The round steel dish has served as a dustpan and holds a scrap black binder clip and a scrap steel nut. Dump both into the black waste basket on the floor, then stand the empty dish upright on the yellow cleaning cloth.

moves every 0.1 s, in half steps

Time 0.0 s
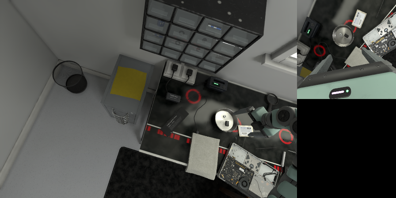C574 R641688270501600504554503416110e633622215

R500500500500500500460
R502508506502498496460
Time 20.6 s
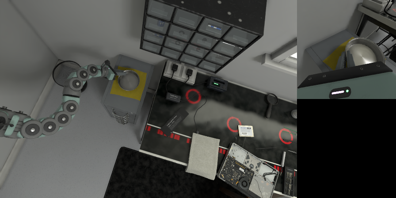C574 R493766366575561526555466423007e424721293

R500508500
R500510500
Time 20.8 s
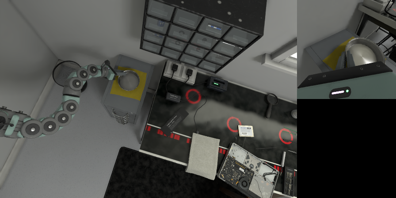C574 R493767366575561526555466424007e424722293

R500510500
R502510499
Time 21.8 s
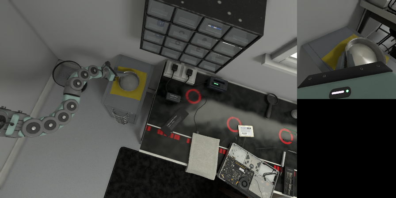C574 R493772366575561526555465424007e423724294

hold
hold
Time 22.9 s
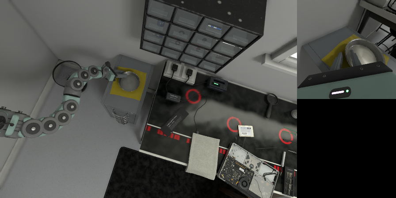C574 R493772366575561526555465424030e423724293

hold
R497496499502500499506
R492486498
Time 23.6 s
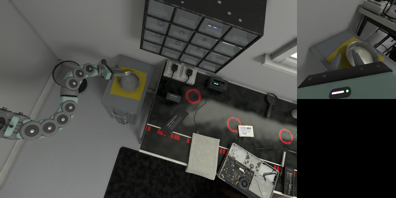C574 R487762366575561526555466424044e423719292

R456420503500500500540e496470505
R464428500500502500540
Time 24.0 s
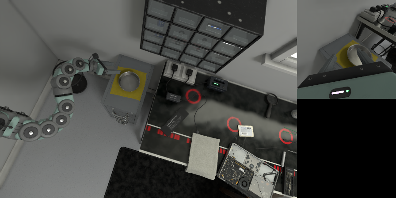C574 R479747366575561527555466424080e422713292

R489472502
R494488502
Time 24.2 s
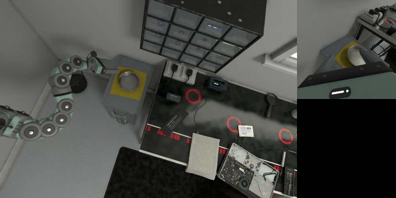C574 R477744366575561527555466424098e423712293

hold
hold
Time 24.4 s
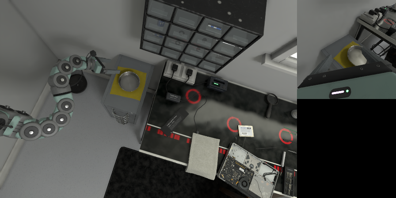C574 R477744366575561526555466424109e423711293

hold
hold
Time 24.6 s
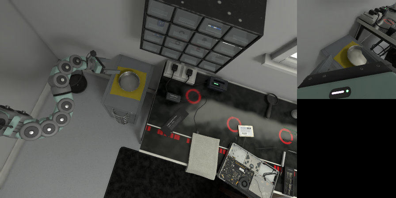C574 R477744366575561526555466424109e423711293

hold
hold
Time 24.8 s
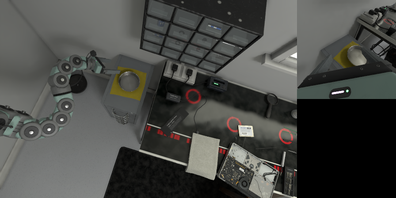C574 R477744366575561526555466424109e423711293

hold
hold
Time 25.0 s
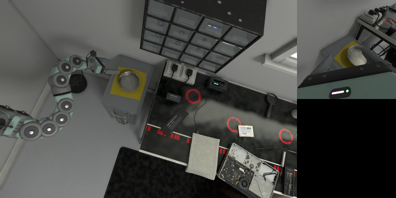C574 R477744366575561526555466424109e423711293

hold
hold
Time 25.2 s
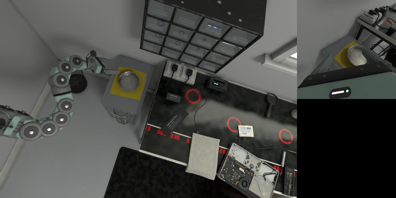C574 R477744366575561526555466424109e423711293

done
